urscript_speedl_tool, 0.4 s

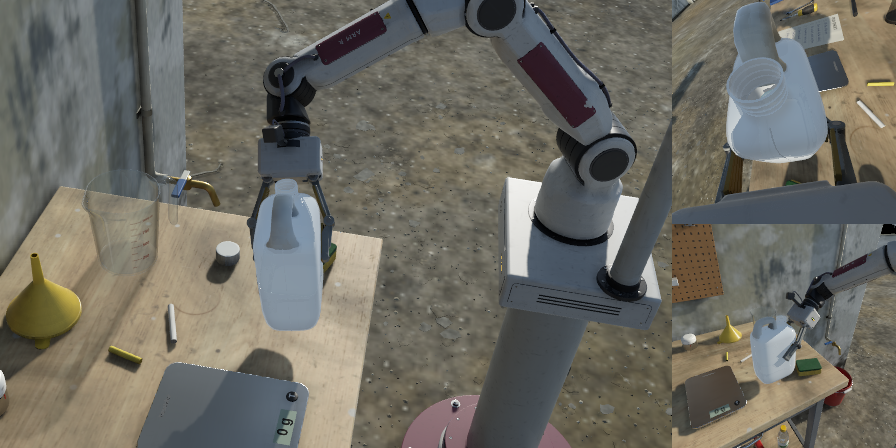R 13 891 996, 7 61 -79, -99 14 2, 90. Camera 1033, 6 64 77, 100 -9 0

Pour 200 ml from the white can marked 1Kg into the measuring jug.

speedl(in_tool([0.069, 0.114, -0.030, 0.13, 0.22, 0.64]), a=5)
rq_move(117)
